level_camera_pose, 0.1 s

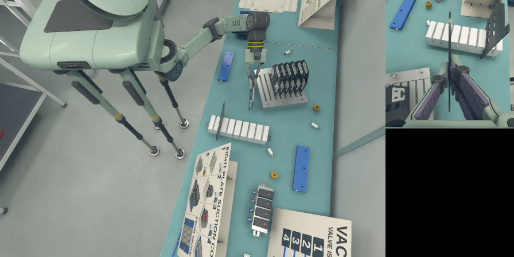R 161 780 527, -6 74 -68, -100 0 8, 2. Base. Camera 947, -12 91 39, 99 13 0
R540695382494574432400500508002 B500500500

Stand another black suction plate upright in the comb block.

R544696386495565424400500506000
